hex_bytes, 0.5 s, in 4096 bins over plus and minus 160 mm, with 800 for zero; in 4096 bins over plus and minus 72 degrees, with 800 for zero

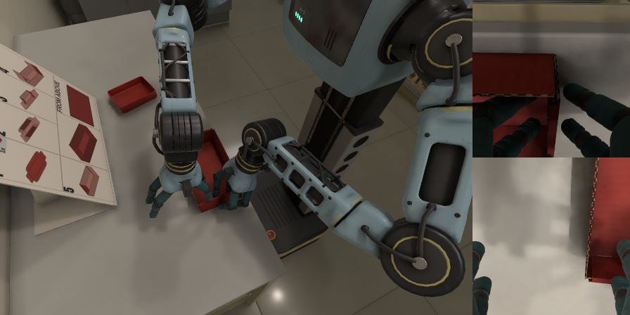R -116 562 259, -14 99 -9, 90 17 39, 112, tips 18 -66 131, 19 66 131, -19 66 131, -19 -66 131. L -10 605 281, -34 92 -18, 42 -2 -91, 20, tips 19 18 131, 19 -18 131, -19 -18 131, -19 18 131. Base. Camera 633, 2 83 56, 100 -3 0

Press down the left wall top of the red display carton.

A6F90669678380180100080071776C8008EF7638008F575480071176775C81C6227FA8E6805BFC8008187FF8007E97FF8007E17FF80081F7FF800800800
